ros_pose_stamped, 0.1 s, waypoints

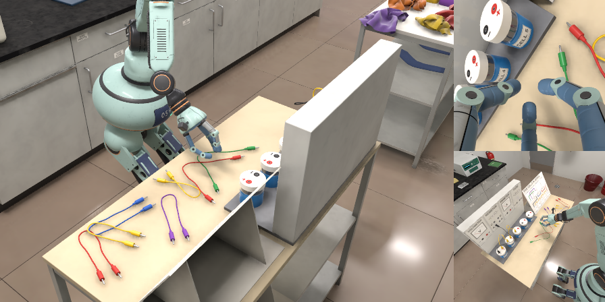R 439 -317 109, 73 -5 -69, -68 6 -73, 25, tips 0 -20 147, 18 10 147, -18 10 147. Base. Camera 1004 -1303 984, -37 70 -61, 88 48 2
pose: {position: {x: 0.4391, y: -0.3170, z: 0.1093}, orientation: {x: -0.622, y: 0.675, z: -0.288, w: 0.272}}
gripper: {position: 0.0247}
thumb: {thumb_x: 0.0000, thumb_y: -0.0201, thumb_z: 0.1471}
index: {index_x: 0.0178, index_y: 0.0101, index_z: 0.1469}
middle: {middle_x: -0.0178, middle_y: 0.0102, middle_z: 0.1467}
base: {forward: 0.0000, left: 0.0000, turn_left: 0.000}

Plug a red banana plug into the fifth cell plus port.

pose: {position: {x: 0.4694, y: -0.4099, z: 0.0600}, orientation: {x: -0.535, y: 0.738, z: -0.332, w: 0.244}}
gripper: {position: 0.0243}
index: {index_x: 0.0180, index_y: 0.0100, index_z: 0.1469}
middle: {middle_x: -0.0181, middle_y: 0.0103, middle_z: 0.1469}
base: {forward: -0.0005, left: -0.0004, turn_left: 0.000}
